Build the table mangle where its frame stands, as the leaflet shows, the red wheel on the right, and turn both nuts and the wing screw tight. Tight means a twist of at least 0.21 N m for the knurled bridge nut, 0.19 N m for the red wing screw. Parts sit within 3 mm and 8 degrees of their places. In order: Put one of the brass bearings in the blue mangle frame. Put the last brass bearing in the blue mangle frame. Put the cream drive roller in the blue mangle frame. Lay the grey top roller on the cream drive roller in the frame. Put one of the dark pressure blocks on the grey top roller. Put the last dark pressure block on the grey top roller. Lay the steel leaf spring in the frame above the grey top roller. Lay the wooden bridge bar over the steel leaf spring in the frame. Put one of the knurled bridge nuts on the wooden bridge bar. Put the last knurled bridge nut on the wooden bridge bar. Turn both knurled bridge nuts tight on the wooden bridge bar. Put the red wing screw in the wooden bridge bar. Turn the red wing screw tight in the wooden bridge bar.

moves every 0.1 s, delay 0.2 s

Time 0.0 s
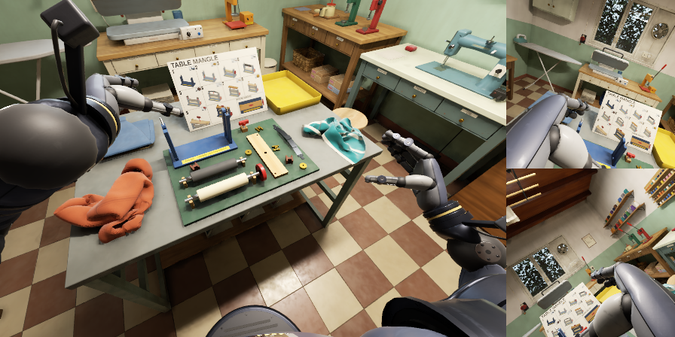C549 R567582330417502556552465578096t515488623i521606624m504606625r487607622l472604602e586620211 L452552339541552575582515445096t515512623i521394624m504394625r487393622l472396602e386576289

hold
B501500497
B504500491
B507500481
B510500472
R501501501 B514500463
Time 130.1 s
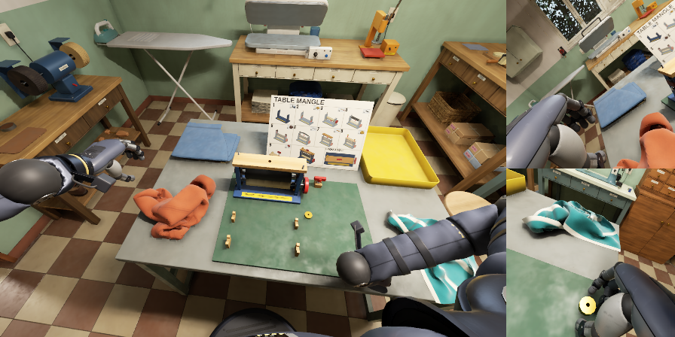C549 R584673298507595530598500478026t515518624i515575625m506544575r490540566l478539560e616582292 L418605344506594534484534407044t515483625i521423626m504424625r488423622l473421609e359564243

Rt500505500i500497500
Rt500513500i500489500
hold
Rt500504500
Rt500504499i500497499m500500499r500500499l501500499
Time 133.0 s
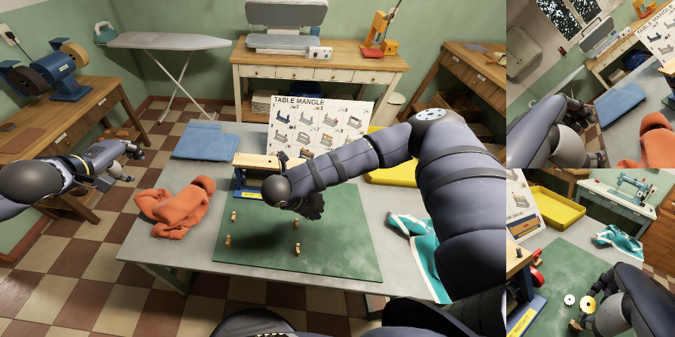C549 R533641339501595530600500496012t515528624i515567625m507544567r490542559l479541554e575561327 L418605344506594534484534407044t515483625i521423626m504424625r488423622l473421609e359564243

R461482532500496501500e464480507 Le500499500
R461483532500496501500t501506499i501494499l500500499e462478505
R461483532500496500500t501507498i501493498m500500499r500501499 Le501500501
R461483532500496500500t501509498i501492498m500501498r500501498l500501498
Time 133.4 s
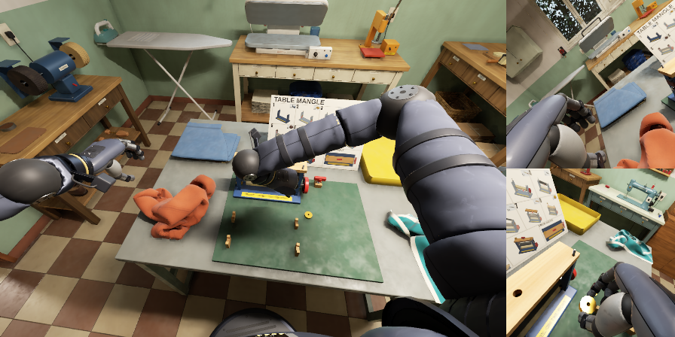C549 R514631356499595531600500503012t515528624i515566625m507544567r490542559l479541554e559552331 L418604344506594534484534407044t515483625i521423626m504424625r488423622l473421609e359563243

R461483532501496501500t501510498i501491498m500500497
R462487531501495500500t501511498i501490498m500501498r500501498l500501498
R462488531501495500500i502490498m500500498
R467492527i502489497m500501499
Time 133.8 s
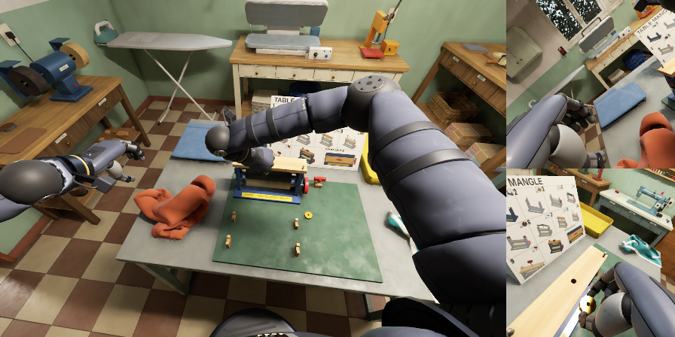C549 R499627368498595531600500509011t515529624i515566625m507544564r490543557l478542552e544551331 L418605344506594534484534407044t515483625i521423626m504424625r488423622l473421609e359564243

R473497521500497501500
R482500514e481511497
R491502508501499500500e490511498
R498502504t501509498i501491498r499500499e496507500
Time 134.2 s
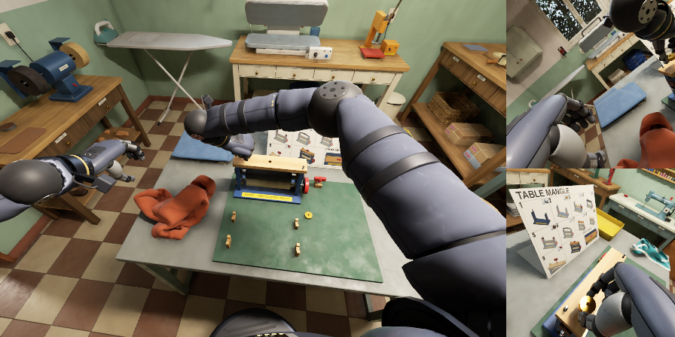C549 R486624378496595530599500513011t515529624i515566625m507545563r490543556l478542551e531554329 L418605344506594534484534407044t515483625i521423626m504424625r488423622l473421609e359564243

R500501501t501506499i500495499
Rt501505499i500496499m500499502r500499501l501499501
Rr500499502l501499502
R500500500m500499503r500499503
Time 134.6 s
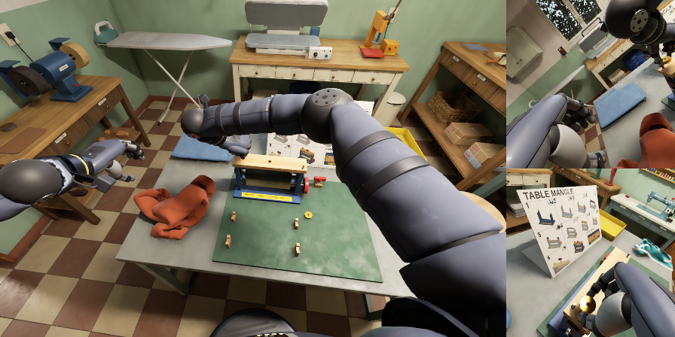C549 R486625379496595531599500513012t515529625i515567625m507545564r490542557l478541552e530555329 L418605344506594534484535407044t515483625i521423626m504424625r488423622l473421609e359564243

R500501505t501505499
R499502510e496507499 Le500499500
R498503511e495510498
R499504509e497509498
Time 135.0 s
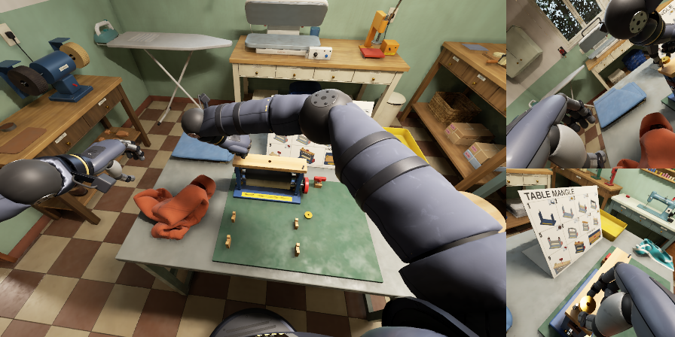C549 R485626382496595531599500513012t515529625i515567625m507544566r490542559l479541553e529557328 L418605344506594534484535407044t515483625i521423626m504424625r488423622l473421609e359564243

R500505505e499509499
R500506501e501509499
R500505499
hold
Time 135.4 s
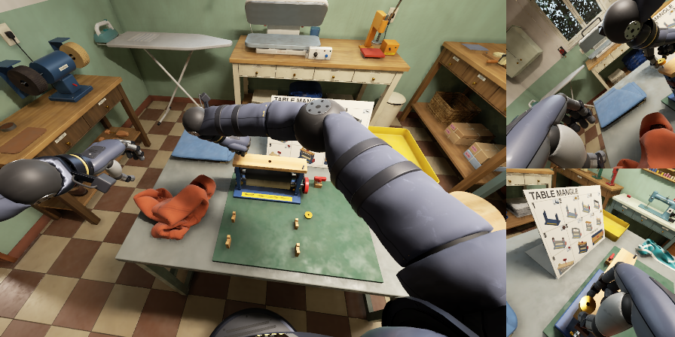C549 R485628384496595530599500513012t515529625i515567625m507544566r490542559l479541553e528561328 L418605344506594534484535407044t515483625i521423626m504424625r488423622l473421609e359564243

hold
hold
R500501500
R500503500e500508500
